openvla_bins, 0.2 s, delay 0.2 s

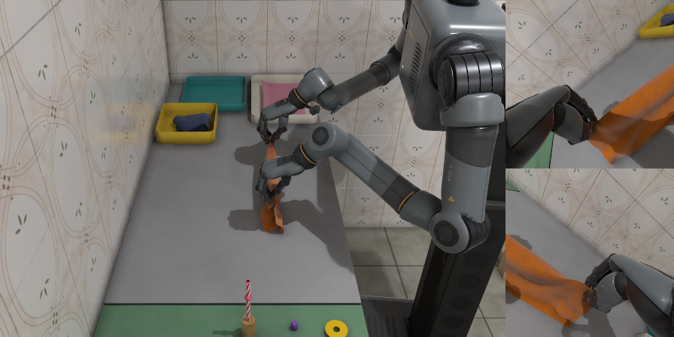R 55 -89 1501, -12 81 58, -99 -11 -4, 0, tips 17 41 122, 24 57 125, 6 55 124, -13 51 121. L 49 65 1284, -13 81 58, 99 12 5, 0, tips 17 -42 121, 24 -55 124, 6 -54 123, -13 -50 121. Base. Camera 1734, 0 -82 -58

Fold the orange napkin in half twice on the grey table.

119 135 135 128 126 129 0 128 128 128 128 128 128 128 128 128 128 128 128 119 135 135 129 125 132 0 128 128 128 128 128 128 128 128 128 128 128 128 128 128 128
